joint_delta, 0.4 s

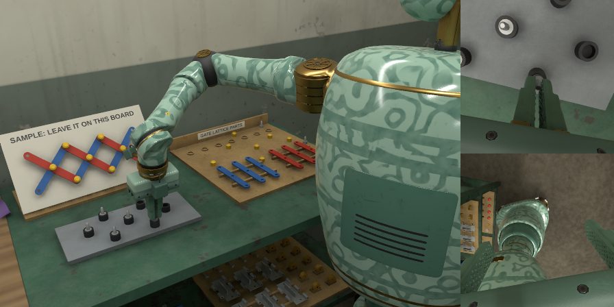R joints 137 51 -95 123 -97 121 -148, 344 -201 332, 0 0 -100, 0 -100 0, 110. L joints 107 82 99 113 -48 -94 -101, -177 537 53, 6 15 -99, 93 -37 0, 7. Torso joints 319. Base. Camera -804 -140 628, 74 53 -42, 57 -82 -3

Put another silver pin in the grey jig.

L501500502499499505498498 B500500500
